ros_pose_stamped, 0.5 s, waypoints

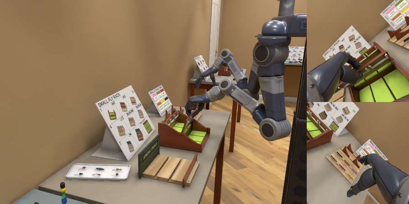R 422 -320 218, 0 0 -100, 96 27 0, 96, tips 15 -12 123, 21 106 124, 4 106 125, -13 107 122, -28 104 102. L 423 61 152, 32 4 -95, -95 2 -32, 3, tips 16 -36 124, 23 -54 125, 8 -54 125, -10 -43 56, -22 -42 51. Base. Camera 112 1344 576, 37 -89 -26, -93 -38 0
right_pose: {position: {x: 0.4218, y: -0.3202, z: 0.2184}, orientation: {x: 0.605, y: 0.796, z: -0.001, w: 0.002}}
right_gripper: {position: 0.0960}
right_thumb: {thumb_x: 0.0150, thumb_y: -0.0120, thumb_z: 0.1231}
right_index: {index_x: 0.0211, index_y: 0.1057, index_z: 0.1242}
right_middle: {middle_x: 0.0040, middle_y: 0.1062, middle_z: 0.1253}
right_ring: {ring_x: -0.0125, ring_y: 0.1067, ring_z: 0.1216}
right_little: {little_x: -0.0282, little_y: 0.1044, little_z: 0.1022}
left_pose: {position: {x: 0.4231, y: 0.0609, z: 0.1520}, orientation: {x: -0.692, y: 0.702, z: -0.101, w: 0.131}}
left_gripper: {position: 0.0026}
left_thumb: {thumb_x: 0.0160, thumb_y: -0.0363, thumb_z: 0.1240}
left_index: {index_x: 0.0228, index_y: -0.0542, index_z: 0.1250}
left_middle: {middle_x: 0.0079, middle_y: -0.0536, middle_z: 0.1253}
left_ring: {ring_x: -0.0104, ring_y: -0.0432, ring_z: 0.0559}
left_little: {little_x: -0.0220, little_y: -0.0421, little_z: 0.0508}
base: {forward: 0.0000, left: 0.0000, turn_left: 0.000}

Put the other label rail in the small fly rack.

right_pose: {position: {x: 0.4222, y: -0.3207, z: 0.2181}, orientation: {x: 0.605, y: 0.796, z: -0.001, w: 0.002}}
right_thumb: {thumb_x: 0.0149, thumb_y: -0.0119, thumb_z: 0.1231}
left_pose: {position: {x: 0.4375, y: 0.0592, z: 0.1497}, orientation: {x: -0.702, y: 0.708, z: -0.037, w: 0.068}}
left_gripper: {position: 0.0000}
left_thumb: {thumb_x: 0.0164, thumb_y: -0.0557, thumb_z: 0.1166}
left_index: {index_x: 0.0211, index_y: -0.0451, index_z: 0.1212}
left_middle: {middle_x: 0.0059, middle_y: -0.0436, middle_z: 0.1202}
left_ring: {ring_x: -0.0105, ring_y: -0.0435, ring_z: 0.0558}
left_little: {little_x: -0.0216, little_y: -0.0421, little_z: 0.0507}
